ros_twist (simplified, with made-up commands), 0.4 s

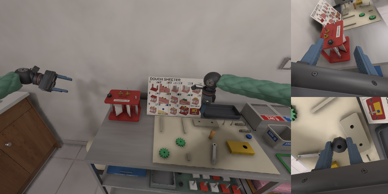R 661 -492 1039, 0 0 -100, 83 -56 0, 30. L 854 299 1198, -11 -94 -31, -79 27 -55, 65. Base. Camera 149 -19 1566, 79 -16 -59, -20 -98 0

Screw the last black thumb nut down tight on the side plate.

right_twist: {linear: {x: 0.120, y: 0.243, z: 0.096}, angular: {x: 0.00, y: 0.00, z: 1.02}}
right_gripper: {position: 0.000}
left_twist: {linear: {x: 0.001, y: 0.002, z: -0.001}, angular: {x: 0.00, y: 0.00, z: 0.00}}
left_gripper: {position: 0.065}
cmd_vel: {linear: {x: 0.000, y: 0.000}, angular: {z: 0.000}}
